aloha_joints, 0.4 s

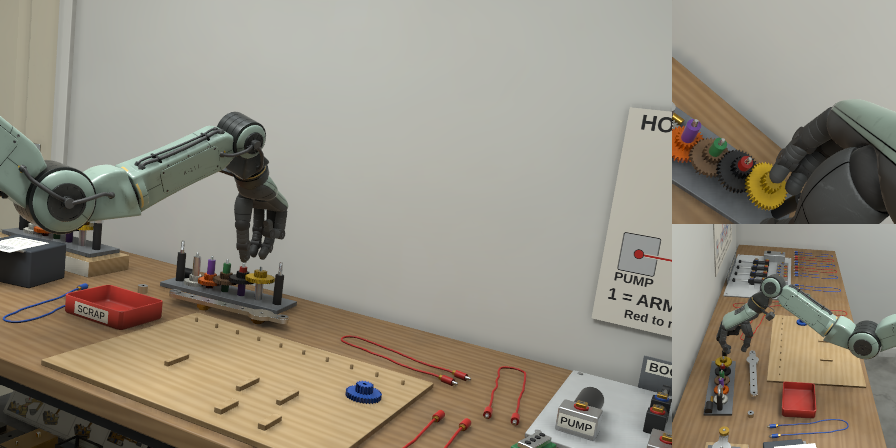R joints 19 46 70 15 -82 -24, 806 -172 120, -1 0 -100, 99 13 -1, 34, tips 19 30 148, 31 83 150, 9 82 150, -14 49 80. Torso joints 641. Base. Camera -389 -1023 439, 86 48 -17, 50 -86 12
[0.327, 0.796, 1.216, 0.265, -1.427, -0.412, 0.29, 0.019, 0.030, 0.148, 0.031, 0.083, 0.150, 0.009, 0.082, 0.150, -0.014, 0.049, 0.080, 0.641, 0.000, 0.000, 0.000]

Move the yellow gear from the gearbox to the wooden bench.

[0.300, 0.915, 0.991, 0.255, -1.312, -0.415, 0.30, 0.019, 0.029, 0.148, 0.031, 0.083, 0.150, 0.009, 0.083, 0.150, -0.013, 0.048, 0.079, 0.641, 0.000, 0.000, 0.000]
